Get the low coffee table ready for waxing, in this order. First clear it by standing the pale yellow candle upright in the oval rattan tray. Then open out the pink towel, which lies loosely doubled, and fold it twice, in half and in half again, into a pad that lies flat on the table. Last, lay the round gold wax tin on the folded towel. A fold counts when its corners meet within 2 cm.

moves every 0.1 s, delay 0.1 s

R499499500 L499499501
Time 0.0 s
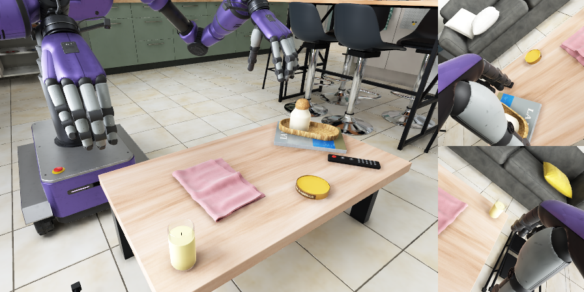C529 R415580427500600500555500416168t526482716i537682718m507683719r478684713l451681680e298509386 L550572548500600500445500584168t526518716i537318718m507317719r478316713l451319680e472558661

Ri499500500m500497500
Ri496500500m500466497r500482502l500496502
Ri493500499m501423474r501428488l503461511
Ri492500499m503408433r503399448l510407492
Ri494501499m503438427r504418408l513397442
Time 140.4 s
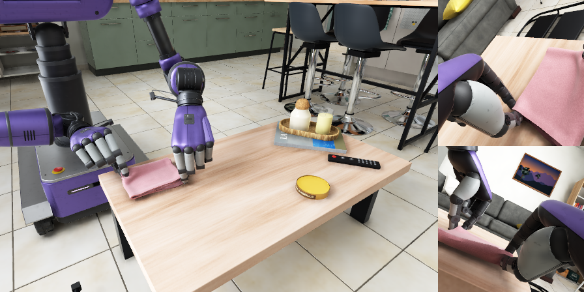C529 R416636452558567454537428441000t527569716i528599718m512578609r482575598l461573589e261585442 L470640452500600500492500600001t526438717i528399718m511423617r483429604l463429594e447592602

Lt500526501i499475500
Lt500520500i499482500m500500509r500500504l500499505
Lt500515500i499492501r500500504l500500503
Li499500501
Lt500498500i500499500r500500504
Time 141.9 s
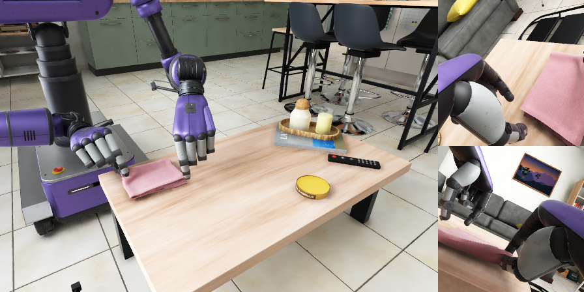C529 R416636452558567454537428442000t527569716i528599718m512578609r482575598l461573589e261585442 L472632455501600499491501600039t526464718i526372719m511425628r483430614l462431603e449591603

L503492513
L503495509
L501498505
hold
hold
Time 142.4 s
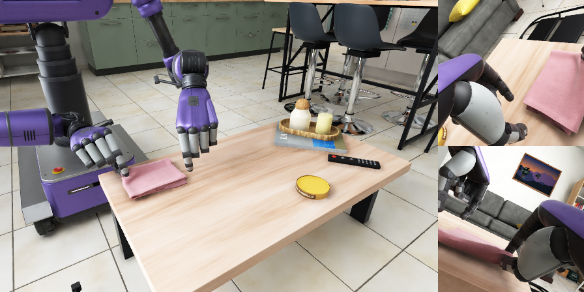C529 R416636452558567454537428441000t527569716i528599718m512578609r482575598l461573589e261585442 L474628461500600499491501600040t526464718i526372719m511424630r483430615l463432605e451589608

L499499500501499500500t500498500
L497499501500497500500i500503500
L495499503500494500500t500498500
L493499505500491500500e478508495
L491499505500488499500e472510494
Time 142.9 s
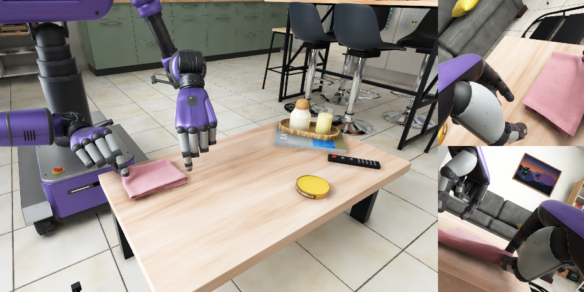C529 R416636452558567454537428441000t527569716i528599718m512578609r482575598l461573589e261585442 L472628462500600500485500599037t526462718i527373720m511424630r483430616l463432605e449590608

L488500505500486499500
L488500506500485499500
L489499506500485499500
L490499506501486499500e484504494
L490500505501488499500e498501497
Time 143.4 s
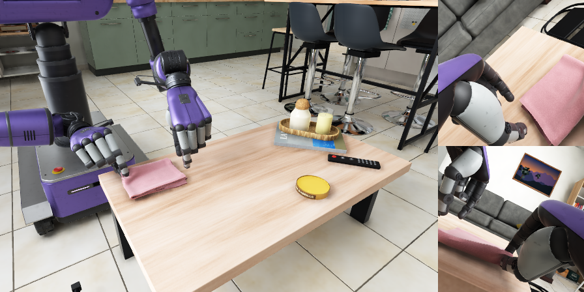C529 R416636452558567454537428441000t527569716i528599718m512578609r482575598l461573589e261585442 L468627464500600498461502592037t526462718i527374720m511424630r483430616l463432605e431595609

L492501504501490499500e498501496
L492502504501492500500e496501494
L493503503501493500500e498501495
L495507503501495500500e504500497
L496510502501497500500e508499499
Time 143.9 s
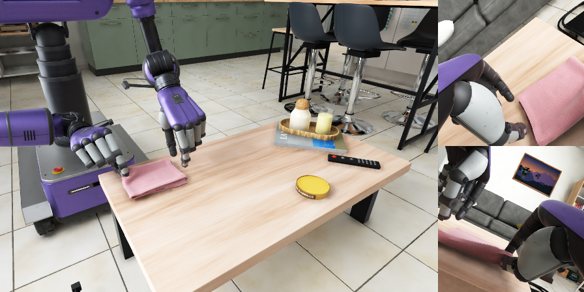C529 R416636452558567454537428441000t527569716i528599718m512578609r482575598l461573589e261585442 L463629466501600498443502582037t526462718i527374720m511424630r483430616l463432605e427596610

L498510501500499500500e507499499
L499507501e504500498
L500504501500500500500e503500496
hold
hold
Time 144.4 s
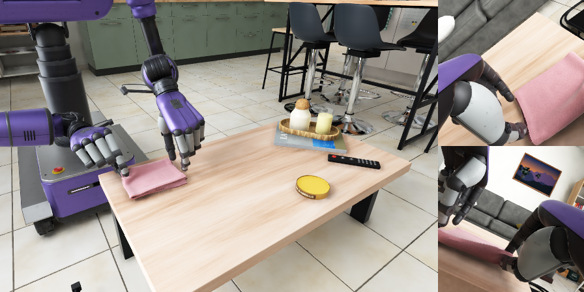C529 R416636452558567454537428441000t527569716i528599718m512578609r482575598l461573589e261585442 L462633467501600499441502581037t526462718i527374720m511424630r483430616l463432605e428596612

hold
L502504502497501504500
L505508503495501508500
L506510504494500510500
L503508503494500508500
L501506502495500505500
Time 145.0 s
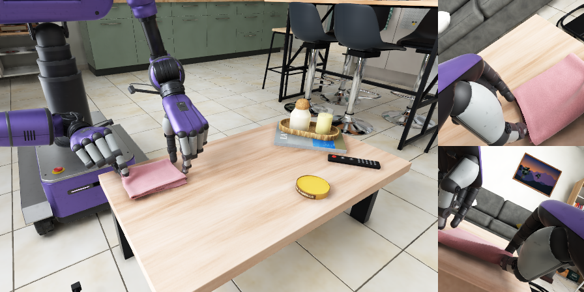C529 R416636452558567454537428441000t527569716i528599718m512578609r482575598l461573589e261585442 L463636467492599494442500582037t526462718i527374720m511424630r483430616l463432605e430594616

L500505502497499502500
L499504500498499501500
L499504500
L499504500
L499503501
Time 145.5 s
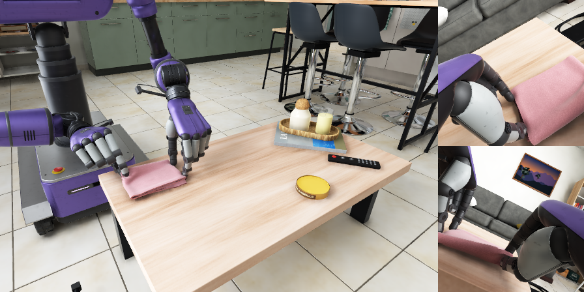C529 R416636452558567454537428441000t527569716i528599718m512578609r482575598l461573589e261585442 L463639467486598489442501582037t526462718i527374720m511424630r483430616l463432605e430594620

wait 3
Li499502500
Lt500506500i499495500
L500502500501500500500t500507500i499494500
Lt499508500i499494500
L499502501501500500500t499507500i499495500
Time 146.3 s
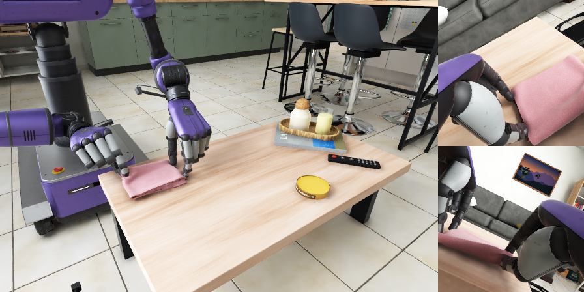C529 R416636452558567454537428441000t527569716i528599718m512578609r482575598l461573589e261585442 L463639467486598490442500581041t527464717i526371719m511424630r483430616l463432605e430594620

hold
hold
hold
L500502500t500505500i500493500
L501502499t500507500i500491500
L501502499t499507500
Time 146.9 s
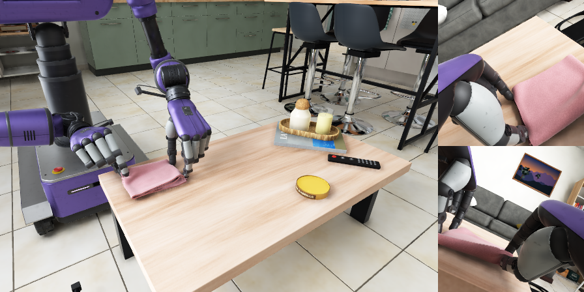C529 R416636452558567454537428441000t527569716i528599718m512578609r482575598l461573589e261585442 L463639467486598490442500581047t526470717i526368719m510424630r483430616l463432605e430594619

Lt499506500i499493500
L500502500
hold
Lt500496500i500501500m500500499l500500499
Lt501490500i501507500m501500496r500499496l500499496
L500501501t501484499i501513499m501501494r500500495l501499495
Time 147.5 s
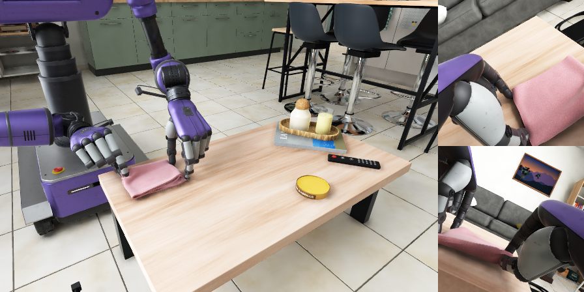C529 R416636452558567454537428441000t527569716i528599718m512578609r482575598l461573589e261585442 L463640466486598490442500581055t526474717i526363719m510424630r483430616l463432604e430594619

L500499501t500485499i501514499m500500494r500500495l502499496
L500497501t500491499m500500494r500500495l501499496
L500494501t500497500i500503500m500500494r500499495l501499496
L501491501t500499501m500500495r500499495l500499496
L502489501501500499500m500500495r499499495l500499496
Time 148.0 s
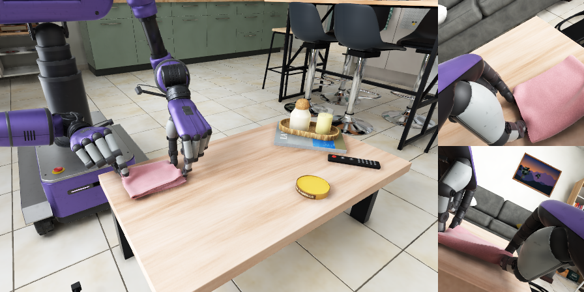C529 R416636452558567454537428441000t527569716i528599718m512578609r482575598l461573589e261585442 L463639466486598490442499581030t527457716i527377718m511424620r483429607l463430597e430594619

L502487501i500500501m500498497r499498497l500499497
L503486502502502497500m500499500r499498500l501500500
L505485504503504496500t499507501i499495501m500502513r500501512l501503511
L506485504503505496500t499515500i499487500m500502514
L505489504503504498500t500513500m500500505
